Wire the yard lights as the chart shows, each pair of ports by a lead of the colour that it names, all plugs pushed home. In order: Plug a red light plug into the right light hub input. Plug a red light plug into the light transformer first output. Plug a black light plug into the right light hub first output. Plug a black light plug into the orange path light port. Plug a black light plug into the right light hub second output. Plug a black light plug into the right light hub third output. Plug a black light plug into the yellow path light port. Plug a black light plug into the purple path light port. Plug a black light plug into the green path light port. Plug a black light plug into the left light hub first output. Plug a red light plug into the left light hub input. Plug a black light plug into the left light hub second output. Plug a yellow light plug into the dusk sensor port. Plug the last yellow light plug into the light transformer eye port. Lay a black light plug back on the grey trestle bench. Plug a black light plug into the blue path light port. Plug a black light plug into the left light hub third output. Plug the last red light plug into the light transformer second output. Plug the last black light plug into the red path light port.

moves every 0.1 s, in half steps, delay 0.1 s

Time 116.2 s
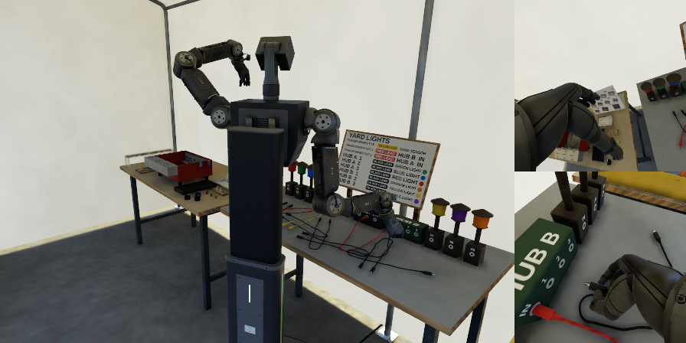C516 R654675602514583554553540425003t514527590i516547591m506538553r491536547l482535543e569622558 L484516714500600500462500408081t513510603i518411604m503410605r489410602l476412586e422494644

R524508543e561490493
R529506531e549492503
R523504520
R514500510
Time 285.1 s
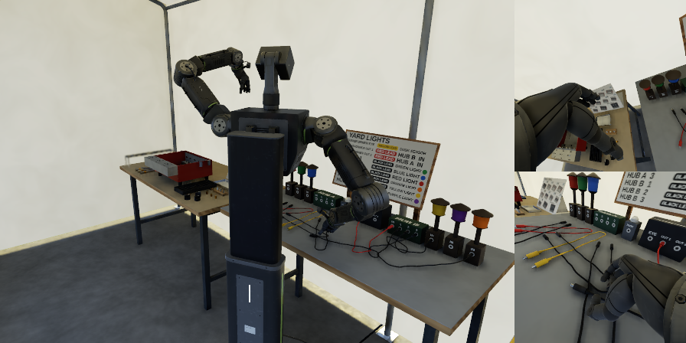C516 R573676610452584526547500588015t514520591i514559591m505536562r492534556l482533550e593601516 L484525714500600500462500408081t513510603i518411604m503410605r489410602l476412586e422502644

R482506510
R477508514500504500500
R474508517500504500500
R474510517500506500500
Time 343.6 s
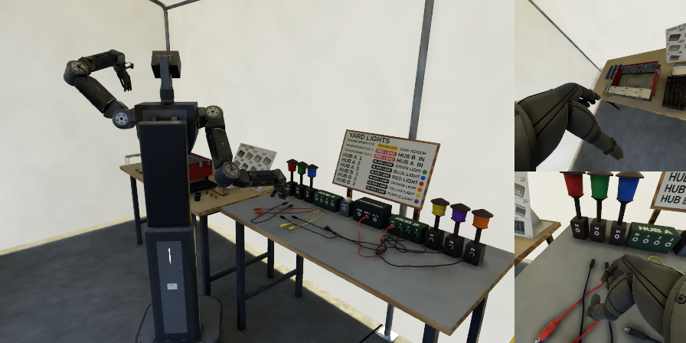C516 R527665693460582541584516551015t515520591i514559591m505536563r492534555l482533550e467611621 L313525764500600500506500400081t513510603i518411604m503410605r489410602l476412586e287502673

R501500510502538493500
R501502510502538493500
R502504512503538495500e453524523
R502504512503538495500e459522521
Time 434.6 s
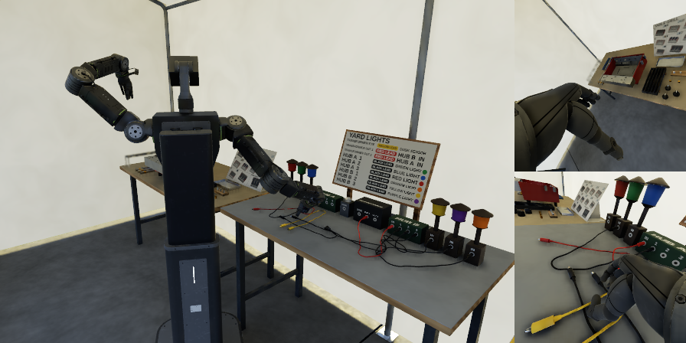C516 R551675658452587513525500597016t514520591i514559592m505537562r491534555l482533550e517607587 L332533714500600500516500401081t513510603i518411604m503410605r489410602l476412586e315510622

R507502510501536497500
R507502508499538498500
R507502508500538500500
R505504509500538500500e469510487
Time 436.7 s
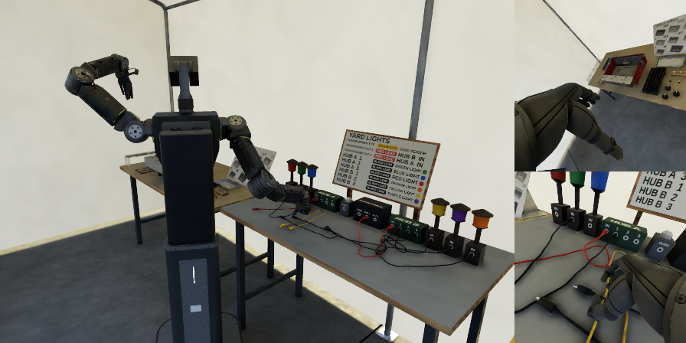C516 R553678666467588536573499569016t514520591i514559592m505537562r491534555l482533550e506611583 L332533714500600500516500401081t513510603i518411604m503410605r489410602l476412586e315510622

R486530530500498500500
R488534523
R490534514
R494528506
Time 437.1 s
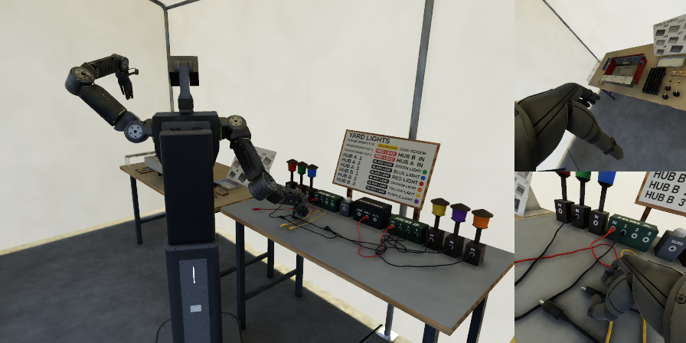C516 R551683670467587535572499569016t514520591i514559592m505537562r491534555l482533550e506613586 L332533714500600500516500401081t513510603i518411604m503410605r489410602l476412586e315510622

R495522504
R498514501
hold
hold
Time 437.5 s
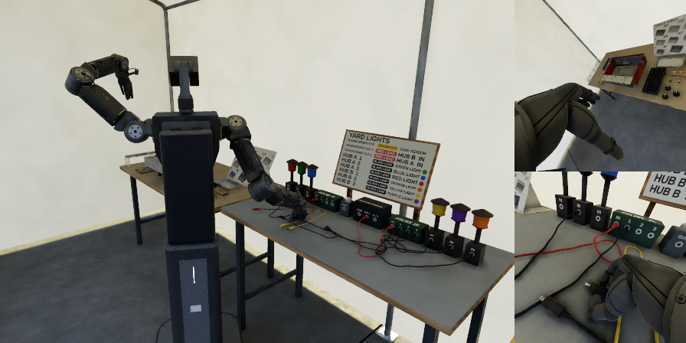C516 R550687671467587535572499569016t514520591i514559592m505537562r491534555l482533550e506616588 L332533714500600500516500401081t513510603i518411604m503410605r489410602l476412586e315510622

hold
hold
Ri500499500
hold
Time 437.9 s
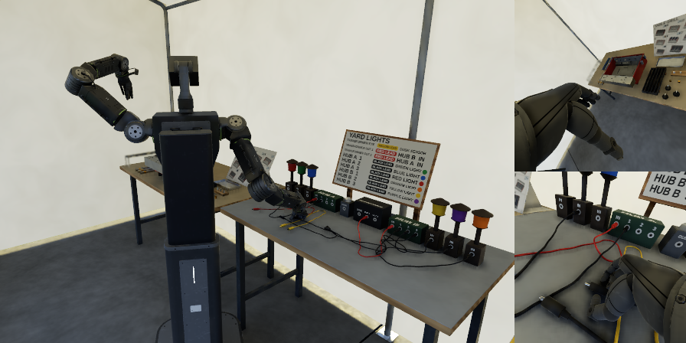C516 R550687671467588535572499569016t514520591i514559592m505537562r491534555l482533550e506616588 L332533714500600500516500401081t513510603i518411604m503410605r489410602l476412586e315510622

hold
Ri500500499
hold
R500502500
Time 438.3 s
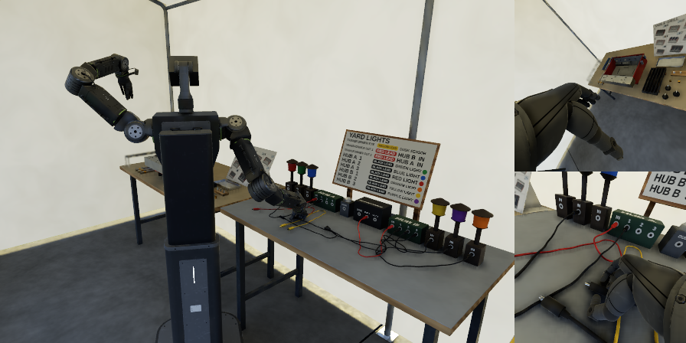C516 R550687670467588535572499569015t514520591i514558591m505537562r491534555l482533550e506616588 L332533714500600500516500401081t513510603i518411604m503410605r489410602l476412586e315510622

hold
Ri500500501
R500502500t501501500
Rt501505500i501496500
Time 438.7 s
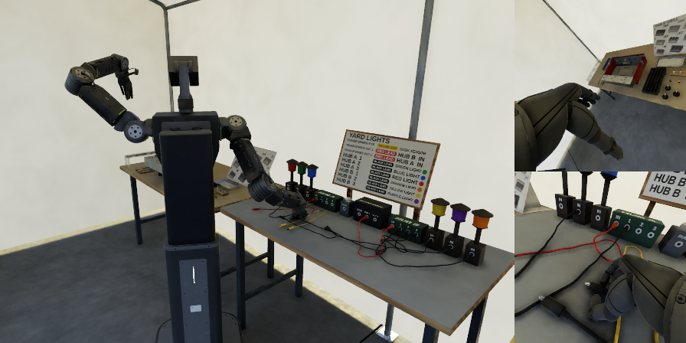C516 R550687670467588535572499569015t514520590i514559591m505537562r491534555l482533550e506616589 L332533714500600500516500401081t513510603i518411604m503410605r489410602l476412586e315510622

Ri501495500
Ri500495500
Ri500495500
Rt499502500i500495500
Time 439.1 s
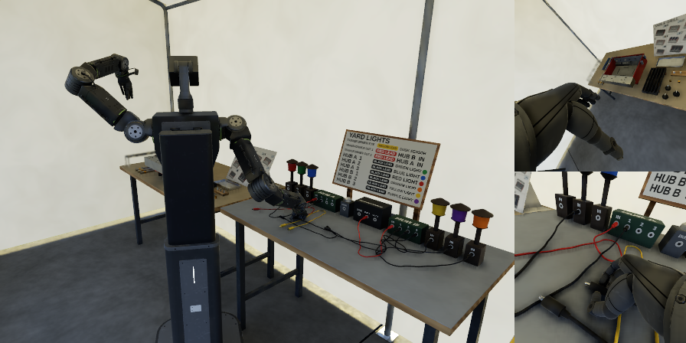C516 R550687670467588535572499569008t515524590i515553591m505537562r491534555l482533550e506616589 L332533714500600500516500401081t513510603i518411604m503410605r489410602l476412586e315510622

Rt499497500i500495500
Ri500495500
Ri500495500
Ri501495500
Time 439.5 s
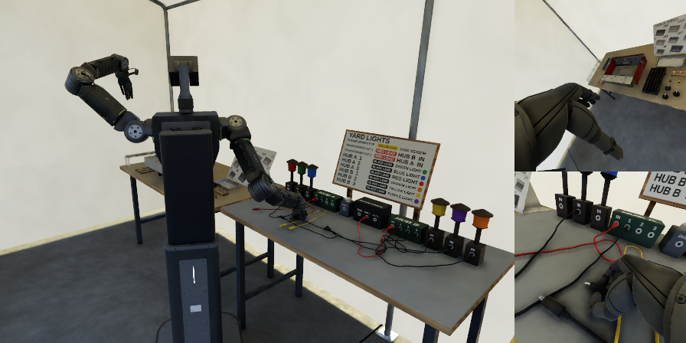C516 R550687671467588535572499569007t515522590i515547592m505537562r491534555l482533550e506616589 L332533714500600500516500401081t513510603i518411604m503410605r489410602l476412586e315510622

Ri501495500
Rt500501500i500499499
Rt500505499i500497498m500500499r500500499l500500499
Rt500508498i501495496m500500497r500500497l501500498
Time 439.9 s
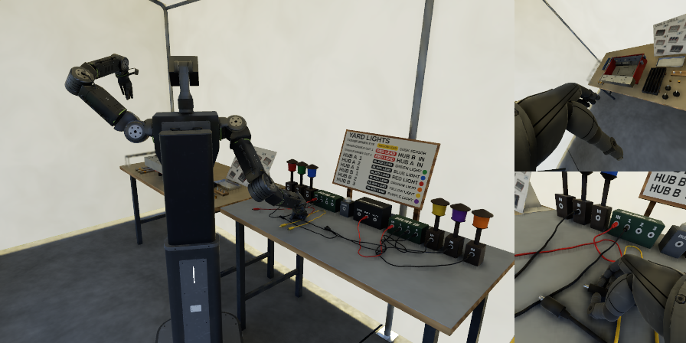C516 R550687670467588535572499569005t515523590i516545592m505537562r491534555l482533550e506616589 L332533714500600500516500401081t513510603i518411604m503410605r489410602l476412586e315510622

Rt500507498i501494497
Ri501493497m500500497l501500498
Ri501494497m500500497r500500498l500500498
Ri501493497r500500498
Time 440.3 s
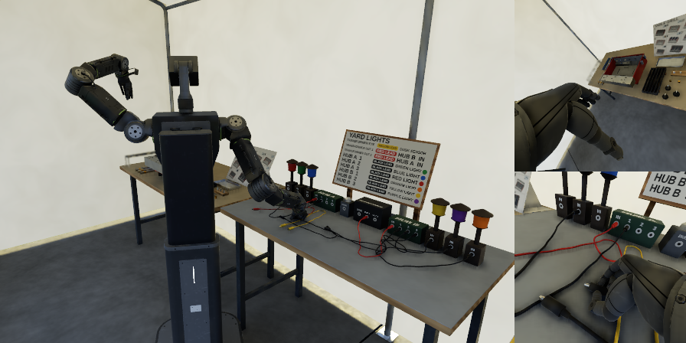C516 R550687670467588535572499569003t515525590i516545592m506537558r492534552l483533548e506616589 L332533714500600500516500401081t513510603i518411604m503410605r489410602l476412586e315510622

Rt500506498i501492496m500500497r500500498l500500498
Rt500506497r500500498
Rm500500498r500500498l500501498
Rm500500498r500501498
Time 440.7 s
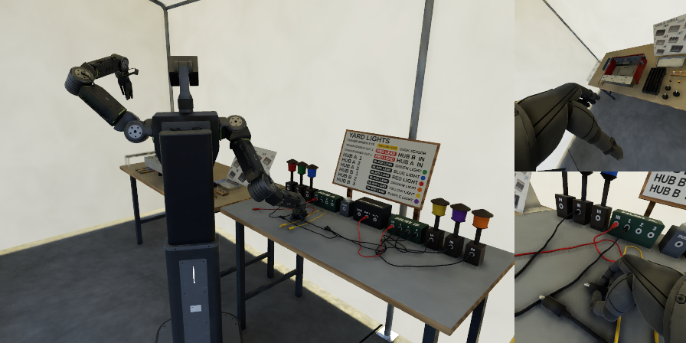C516 R550687670467588535572499569003t515525591i515545592m506537555r492534550l482533545e506616589 L332533714500600500516500401081t513510603i518411604m503410605r489410602l476412586e315510622

hold
hold
Rm500501499r500501499l500501499
hold
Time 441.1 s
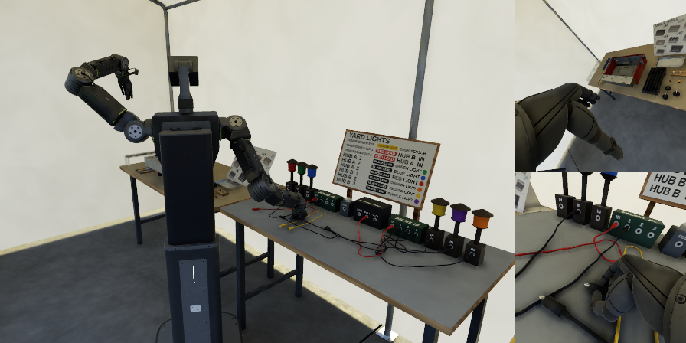C516 R550687670467588535572499569003t515526590i516545592m506537554r492534548l482534544e506616589 L332533714500600500516500401081t513510603i518411604m503410605r489410602l476412586e315510622

hold
hold
hold
Rr500501499
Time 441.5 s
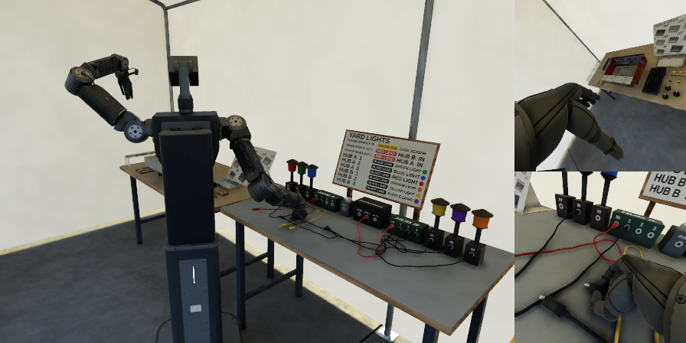C516 R550687670467588535572499569004t515526590i516545592m506538553r492535548l482535543e506616589 L332533714500600500516500401081t513510603i518411604m503410605r489410602l476412586e315510622

hold
hold
hold
hold
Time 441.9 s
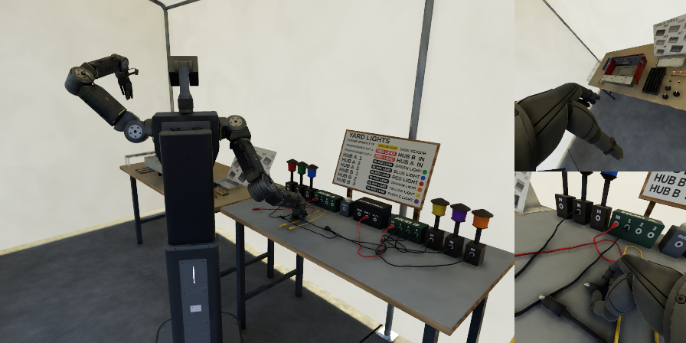C516 R550687670467588535572499569004t515526590i516545592m506538553r492536547l482535543e506616589 L332533714500600500516500401081t513510603i518411604m503410605r489410602l476412586e315510622

hold
hold
hold
hold
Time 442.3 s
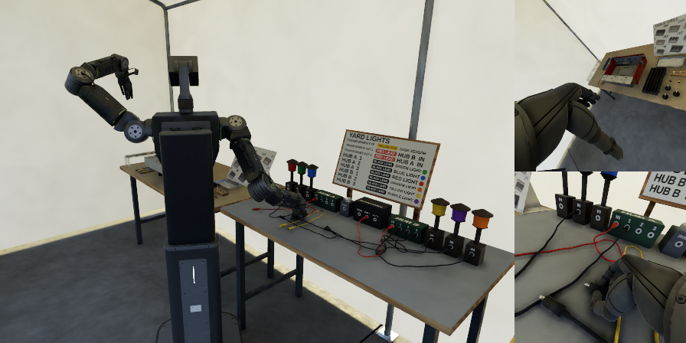C516 R550687670467588535572499569004t515526590i516545592m506538553r492536547l482535543e506616589 L332533714500600500516500401081t513510603i518411604m503410605r489410602l476412586e315510622

hold
hold
hold
hold
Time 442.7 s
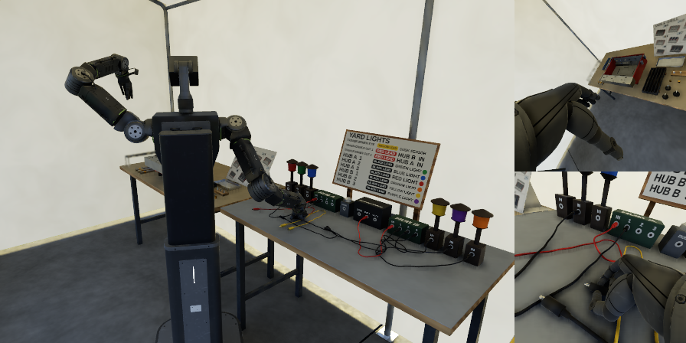C516 R550687670467588535572499569004t515526590i516545592m506538553r492536547l482535543e506616589 L332533714500600500516500401081t513510603i518411604m503410605r489410602l476412586e315510622

hold
hold
hold
hold
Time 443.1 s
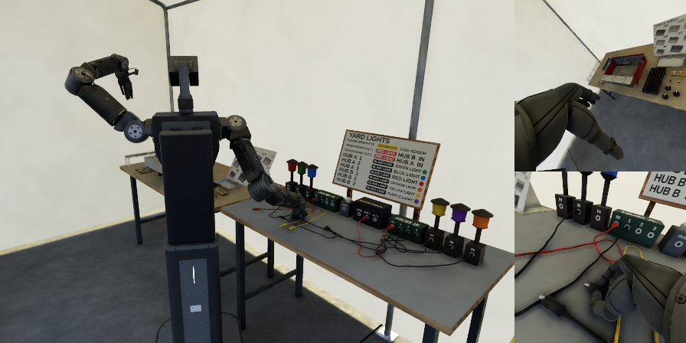C516 R550687670467588535572499569004t515526590i516545592m506538553r492536547l482535543e506616589 L332533714500600500516500401081t513510603i518411604m503410605r489410602l476412586e315510622

hold
hold
hold
hold
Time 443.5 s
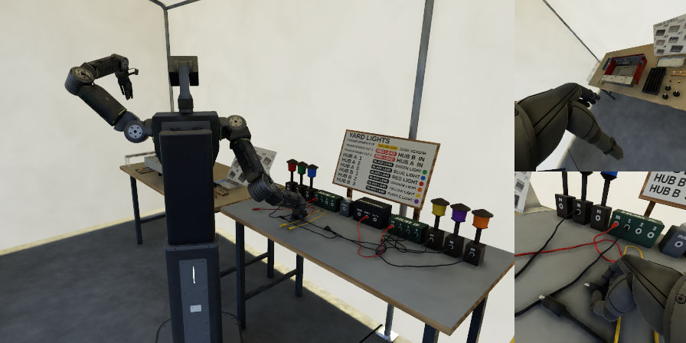C516 R550687670467588535572499569004t515526590i516545592m506538553r492536547l482535543e506616589 L332533714500600500516500401081t513510603i518411604m503410605r489410602l476412586e315510622

hold
hold
hold
hold
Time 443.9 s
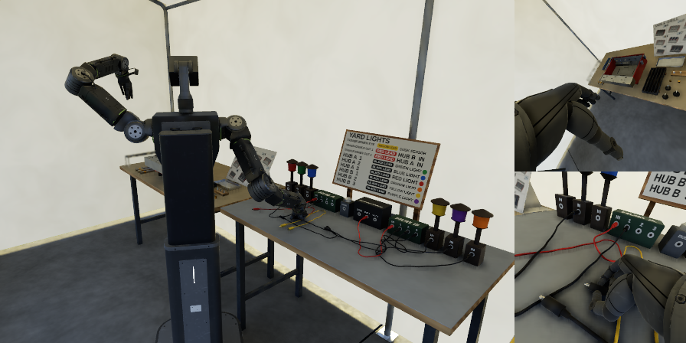C516 R550687670467588535572499569004t515526590i516545592m506538553r492536547l482535543e506616589 L332533714500600500516500401081t513510603i518411604m503410605r489410602l476412586e315510622

hold
hold
hold
hold
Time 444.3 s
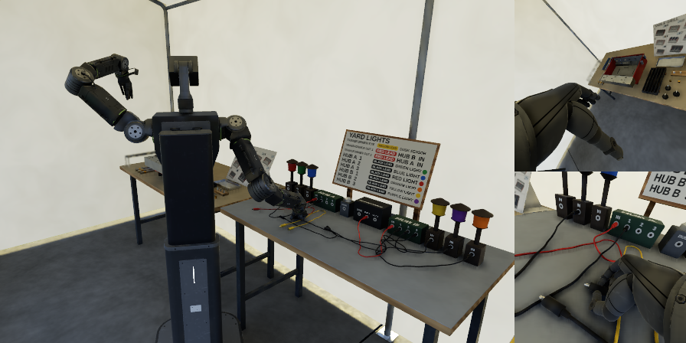C516 R550687670467588535572499569004t515526590i516545592m506538553r492536547l482535543e506616589 L332533714500600500516500401081t513510603i518411604m503410605r489410602l476412586e315510622

hold
hold
hold
hold
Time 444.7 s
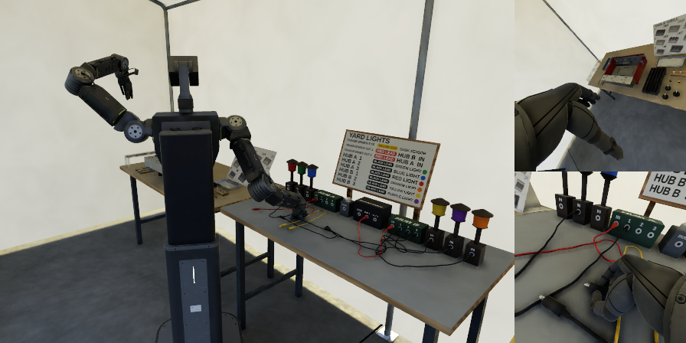C516 R550687670467588535572499569004t515526590i516545592m506538553r492536547l482535543e506616589 L332533714500600500516500401081t513510603i518411604m503410605r489410602l476412586e315510622

hold
hold
hold
hold
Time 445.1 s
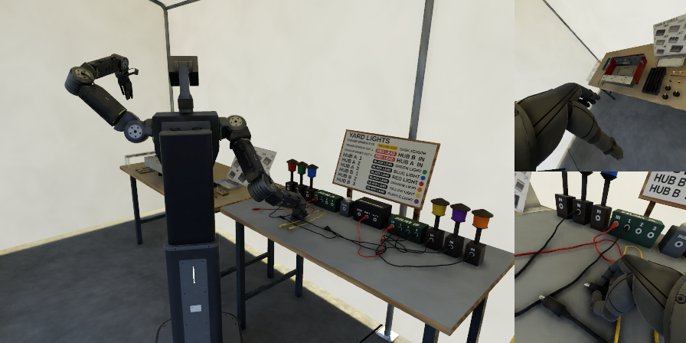C516 R550687670467588535572499569004t515526590i516545592m506538553r492536547l482535543e506616589 L332533714500600500516500401081t513510603i518411604m503410605r489410602l476412586e315510622

hold
hold
hold
hold
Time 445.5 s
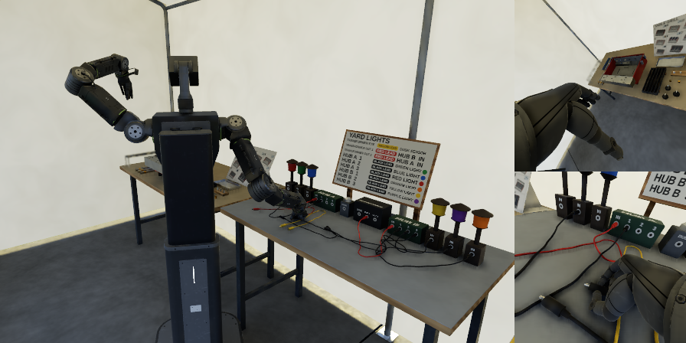C516 R550687670467588535572499569004t515526590i516545592m506538553r492536547l482535543e506616589 L332533714500600500516500401081t513510603i518411604m503410605r489410602l476412586e315510622

hold
hold
hold
hold
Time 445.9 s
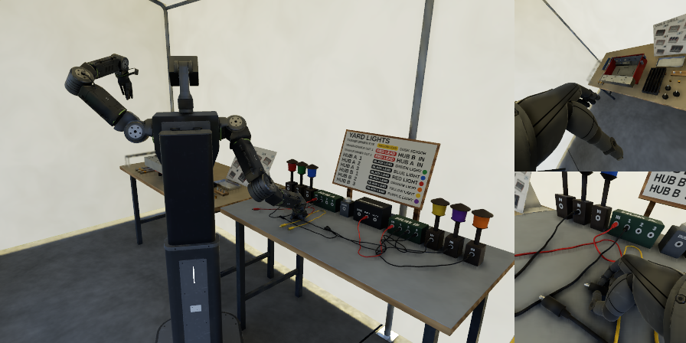C516 R550687670467588535572499569004t515526590i516545592m506538553r492536547l482535543e506616589 L332533714500600500516500401081t513510603i518411604m503410605r489410602l476412586e315510622

hold
hold
hold
hold
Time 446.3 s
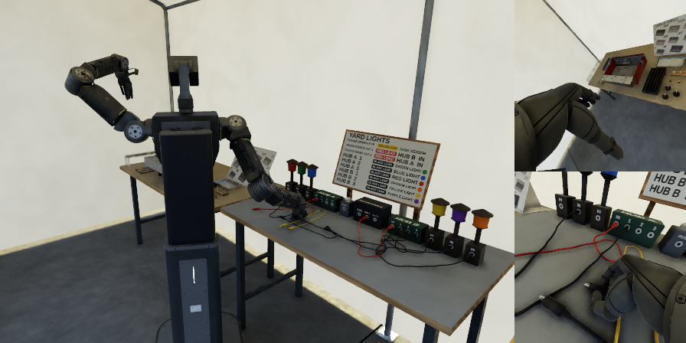C516 R550687670467588535572499569004t515526590i516545592m506538553r492536547l482535543e506616589 L332533714500600500516500401081t513510603i518411604m503410605r489410602l476412586e315510622

hold
R500494500
R500484500
R501470502t500504498
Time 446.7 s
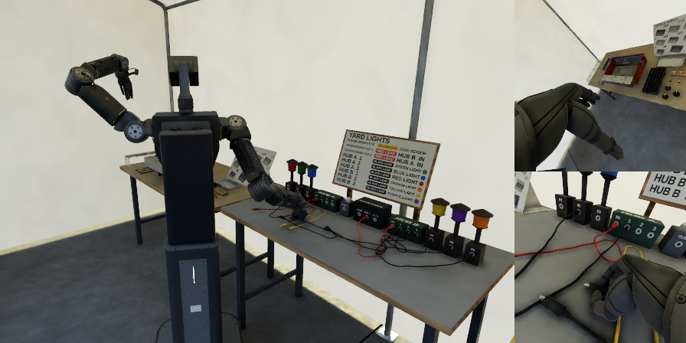C516 R550686670467588535572499569004t515526590i516546593m506538553r492536547l482535543e506615588 L332533714500600500516500401081t513510603i518411604m503410605r489410602l476412586e315510622

R503458501500502500500t500502499i501494497
R509454501499510503500t500501499i501495497m500499501r500500501l500500501
R513458500497520503500m500499502r500499502
R520468502495528506500
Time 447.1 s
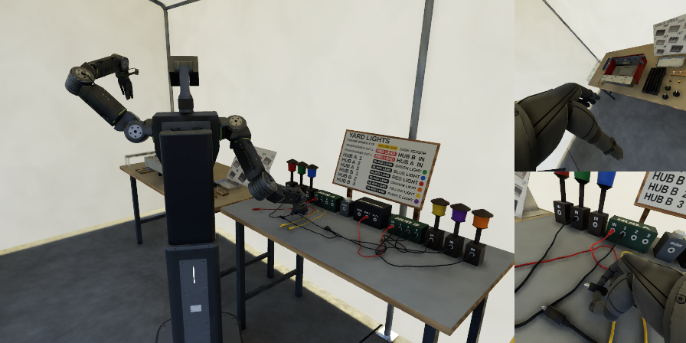C516 R551679671468588536576501565004t515525591i515546593m506537554r492536548l482535544e506613585 L332533714500600500516500401081t513510603i518411604m503410605r489410602l476412586e315510622

R521476502495530506500m500500502l501499501
R522484504495532506500
R521488506497532505500r500500501
R521492506498532507500
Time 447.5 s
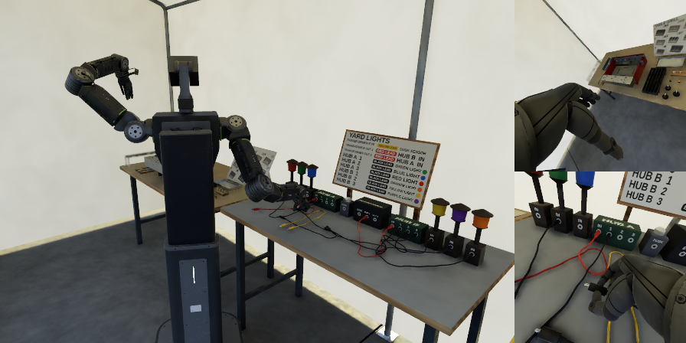C516 R555675672472588539586505550004t515525591i515546593m506537556r492535549l482534545e502617587 L332533714500600500516500401081t513510603i518411604m503410605r489410602l476412586e315510622

R520492504498530507500
R520494504496530508500
R521496506498532507500
R521496506498532507500
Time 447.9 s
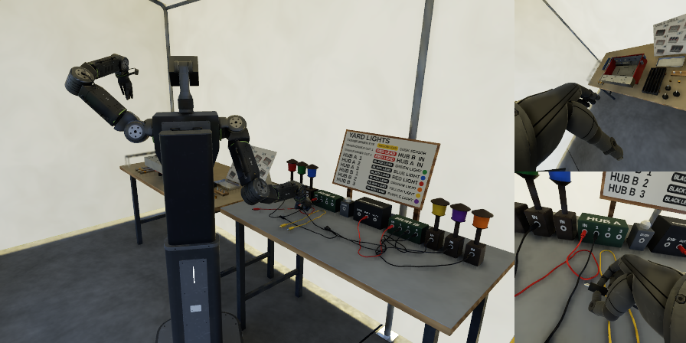C516 R558674673475587543593509535004t515525591i515546593m506537556r492535550l482534545e499620590 L332533714500600500516500401081t513510603i518411604m503410605r489410602l476412586e315510622

R523496505498532507500
R523494505498530507500
R523496507498530507500
R522496510498532507500
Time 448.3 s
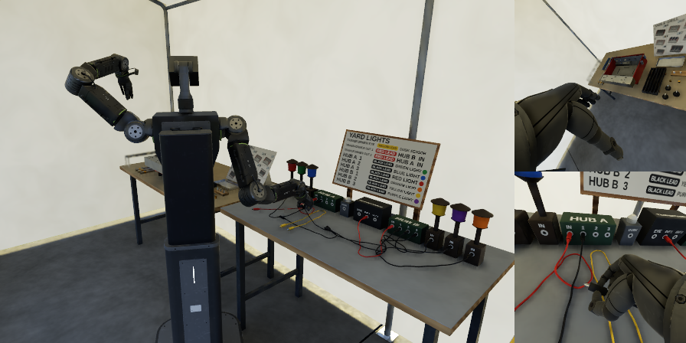C516 R562673674479586546598514517004t515525591i515546593m506537556r492535550l482534545e496625596 L332533714500600500516500401081t513510603i518411604m503410605r489410602l476412586e315510622

R522498510498532507500
R520498510500532506500
R519498509500530506500
R518498509501530508500
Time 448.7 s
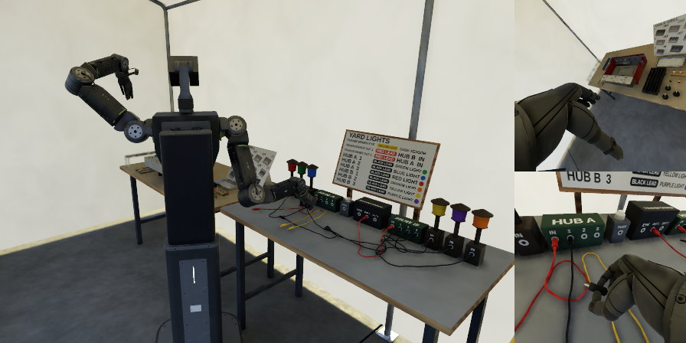C516 R566673676485586549598519498004t515525591i515546593m506537556r492535550l482534545e494630603 L332533714500600500516500401081t513510603i518411604m503410605r489410602l476412586e315510622

R518498509501532508500
R518500509501532508500
R515502508499532509500
R514502506499530509500
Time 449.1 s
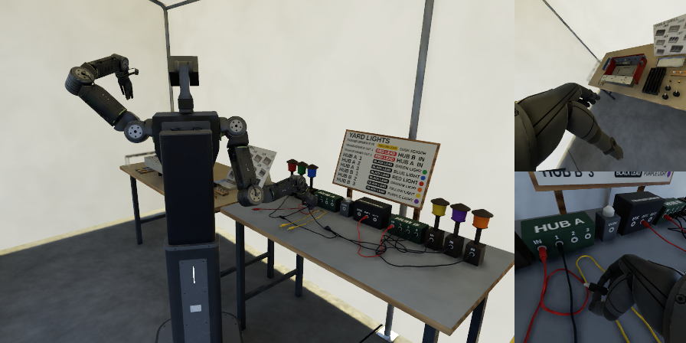C516 R569673678490585552595524480004t515525591i515546593m506537556r492535550l482534545e493633610 L332533714500600500516500401081t513510603i518411604m503410605r489410602l476412586e315510622

R513500507501530508500
R513500508501530508500
R513502508501532508500
R515502508501532508500
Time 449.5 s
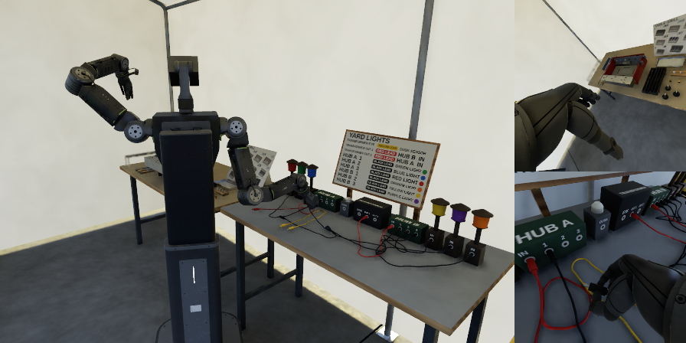C516 R572673680495584553587530461004t515525591i515546593m506537556r492535550l482534545e493635620 L332533714500600500516500401081t513510603i518411604m503410605r489410602l476412586e315510622

R515504508501530508500i501494497
R515502508501530508500t500503498i501494496m500500499r500500499l500501500
R516502510501530510500t500501499i501495497 L501498497
R516502512503530510500t500502499m499500500
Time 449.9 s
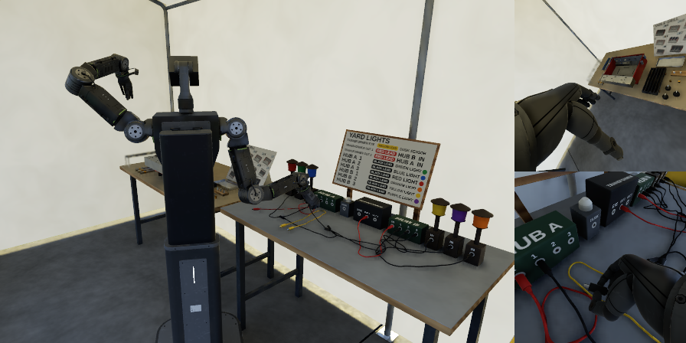C516 R575674681500584554578534447004t514525590i515546592m506537555r492535549l482534545e493636625 L332533714500600500516500401081t513510603i518411604m503410605r489410602l476412586e315510622

R518504511503530510500t501501499m500500501
R521504514503532510500r500500501
R527504519503532510500
R534506527503530510500
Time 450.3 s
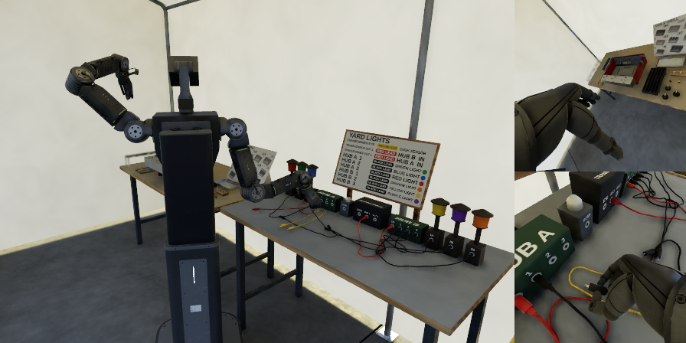C516 R578674684506583555565539435004t515525590i515546592m506537556r492535549l482535545e495636633 L332533714500600500516500401081t513510603i518411604m503410605r489410602l476412586e316510622

R544506532502526508500t500504498i501494497r499500500
R544506534t500505498i501493496m500500499r499501499l500500499
R541508531501508502500i501492496m500500498r500501498
R533506525t501506497i502491495e536484522
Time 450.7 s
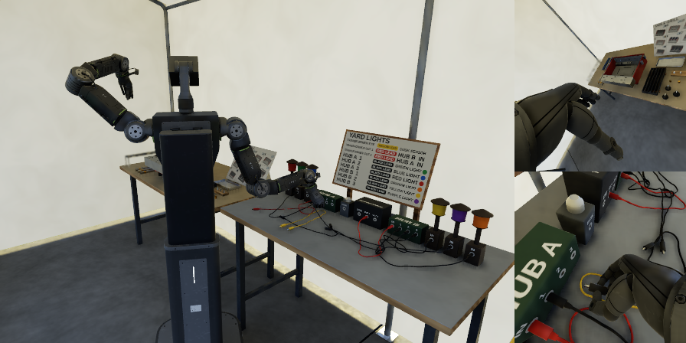C516 R586676690510583555553543427003t514525591i515546592m506537555r491536549l482535544e503633645 L332533715500600500516500401081t513510603i518411604m503410605r489410602l476412586e316510622

R527504519t501507497i502490495m500501498r500501498l500500499
hold
Rt501505498i501492496
R500500500t500503499i500494497m500500501
